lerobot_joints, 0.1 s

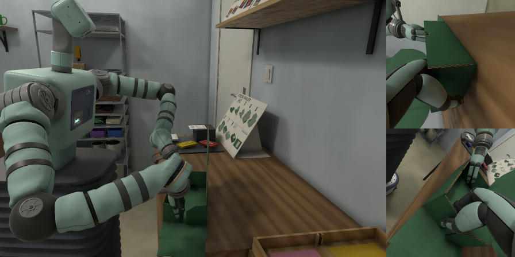R joints 30 51 -21 103 112 -92 -30, 449 -226 833, 7 0 -100, 4 100 0, 0, tips 12 33 104, 17 43 106, 2 42 105. L joints 83 41 -103 113 10 -48 59, 474 -7 825, 65 -1 -76, -8 99 -8, 21, tips 12 -23 104, 18 -56 105, 3 -56 105. Torso joints 230. Camera 490 -896 1276, 0 96 -27, 100 1 2
{"right_j1.pos": 29.9, "right_j2.pos": 51.1, "right_j3.pos": -20.8, "right_j4.pos": 102.7, "right_j5.pos": 112.1, "right_j6.pos": -91.7, "right_j7.pos": -30.4, "right_grip.pos": 0, "right_thumb_x.pos": 12.5, "right_thumb_y.pos": 33.0, "right_thumb_z.pos": 104.3, "right_index_x.pos": 17.4, "right_index_y.pos": 42.6, "right_index_z.pos": 105.5, "right_middle_x.pos": 1.6, "right_middle_y.pos": 41.5, "right_middle_z.pos": 104.5, "left_j1.pos": 83.3, "left_j2.pos": 41.2, "left_j3.pos": -103.1, "left_j4.pos": 112.6, "left_j5.pos": 10.3, "left_j6.pos": -48.2, "left_j7.pos": 58.6, "left_grip.pos": 26, "left_thumb_x.pos": 12.4, "left_thumb_y.pos": -22.5, "left_thumb_z.pos": 104.4, "left_index_x.pos": 18.1, "left_index_y.pos": -55.7, "left_index_z.pos": 105.5, "left_middle_x.pos": 3.5, "left_middle_y.pos": -55.8, "left_middle_z.pos": 105.4, "t1.pos": 229.8}

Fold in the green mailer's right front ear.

{"right_j1.pos": 29.8, "right_j2.pos": 51.0, "right_j3.pos": -20.8, "right_j4.pos": 102.7, "right_j5.pos": 111.9, "right_j6.pos": -91.6, "right_j7.pos": -30.6, "right_grip.pos": 0, "right_thumb_x.pos": 16.8, "right_thumb_y.pos": 64.0, "right_thumb_z.pos": 87.4, "right_index_x.pos": 15.4, "right_index_y.pos": 19.7, "right_index_z.pos": 92.6, "right_middle_x.pos": 3.9, "right_middle_y.pos": 32.3, "right_middle_z.pos": 99.6, "left_j1.pos": 83.9, "left_j2.pos": 41.8, "left_j3.pos": -103.4, "left_j4.pos": 112.1, "left_j5.pos": 9.3, "left_j6.pos": -45.0, "left_j7.pos": 57.7, "left_grip.pos": 24, "left_thumb_x.pos": 11.9, "left_thumb_y.pos": -23.1, "left_thumb_z.pos": 105.1, "left_index_x.pos": 18.0, "left_index_y.pos": -55.6, "left_index_z.pos": 105.7, "left_middle_x.pos": 3.5, "left_middle_y.pos": -54.8, "left_middle_z.pos": 105.4, "t1.pos": 229.8}
